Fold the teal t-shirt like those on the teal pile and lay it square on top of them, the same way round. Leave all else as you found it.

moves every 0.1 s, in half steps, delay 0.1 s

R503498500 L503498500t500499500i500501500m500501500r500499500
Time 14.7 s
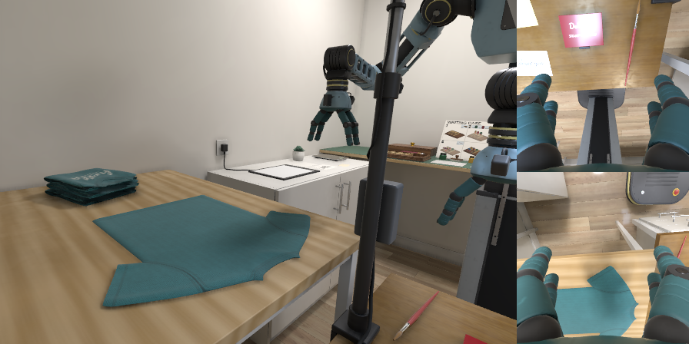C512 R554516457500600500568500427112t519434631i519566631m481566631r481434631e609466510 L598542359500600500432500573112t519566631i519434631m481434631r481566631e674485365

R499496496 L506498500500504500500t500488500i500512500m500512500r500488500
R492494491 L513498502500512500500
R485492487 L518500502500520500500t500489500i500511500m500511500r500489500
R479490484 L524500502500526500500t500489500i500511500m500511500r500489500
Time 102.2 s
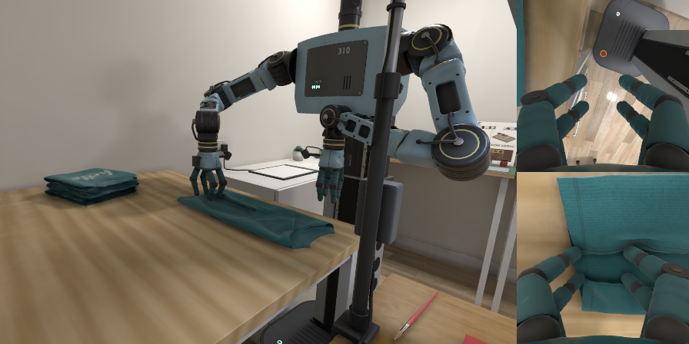C512 R462563463500600500573500432047t518468631i519531631m481532631r481468631e461487537 L553556446500600500545500589035t519526631i519474631m481475631r481525631e601515389

hold
R503500500
R503504500
R503506500
R501508501
R501508501
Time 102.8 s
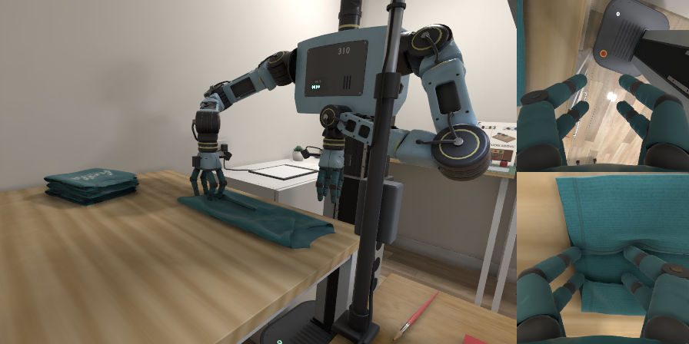C512 R462563463500600500573500432047t518468631i519531631m481532631r481468631e461487537 L553556446500600500545500589035t519526631i519474631m481475631r481525631e601515389

R501508501
Rt501501500
Ri500501501
hold
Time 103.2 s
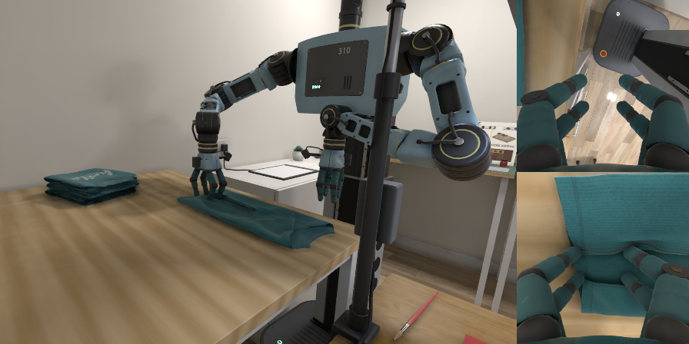C512 R462563463500600500573500432047t519468631i519531631m481532631r481468631e461488537 L553556446500600500545500589035t519526631i519474631m481475631r481525631e601515389

hold
Rt500505500i500496500m500495500r500505500
R501506501i500495500
hold
R501504501t500504500i500495500m500495500r500505500
Rt500504500m500495500r500505500
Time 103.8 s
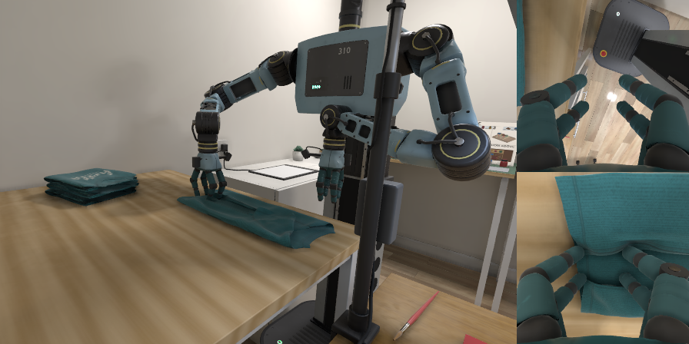C512 R462563463500600500573500432041t519472631i519529631m481528631r481471631e461488537 L553556446500600500545500589035t519526631i519474631m481475631r481525631e601515389

Rt500504500i500501500m500495500r500505500
Rt500504500i500501500m500495500r500505500
Rt500504500m500495500r500505500
Rt500504500m500495500r500505500
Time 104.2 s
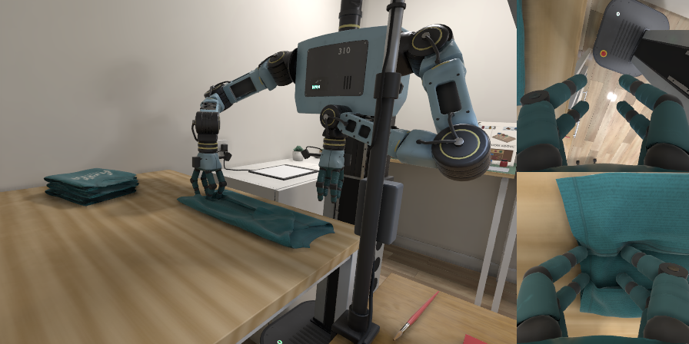C512 R462563463500600500573500432036t519477631i519528631m481524631r481476631e461488537 L553556446500600500545500589035t519526631i519474631m481475631r481525631e601515389

Rt500504500m500495500r500505500
R501506501t500504500m500495500r500505500
Rt500504500m500495500r500505500
Rt500504500m500495500r500505500
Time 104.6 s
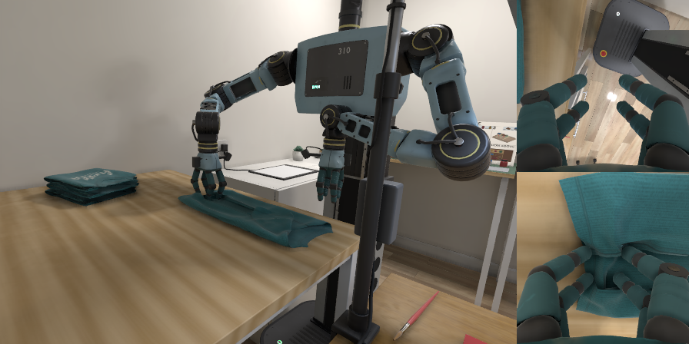C512 R462563463500600500574500432031t519481631i519528631m481520631r481481631e461488537 L553556446500600500545500589035t519526631i519474631m481475631r481525631e601515389

Rt500504500m500494499r500504500
R501504501t500504500r500504500
Rt500504500m500494499r500504500
Rt500504500m500495500r500504500
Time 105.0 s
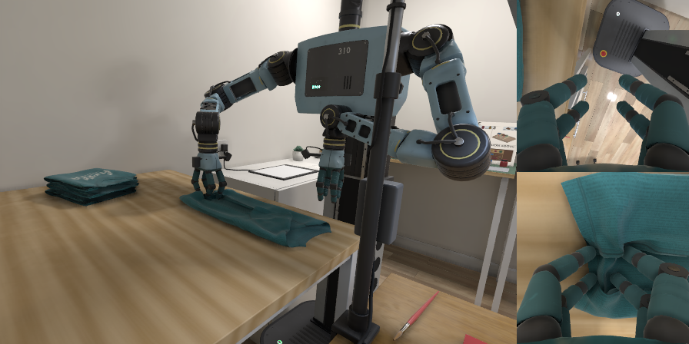C512 R462563463500600500574500432027t519485631i519528631m481516631r481485631e461488537 L553556446500600500545500589035t519526631i519474631m481475631r481525631e601515389

R503506503t500504500r500504500
Rt500504500m500495500r500504500
Rt500504501m500495500r500504501
R501504501t500504501m500494500r500501501
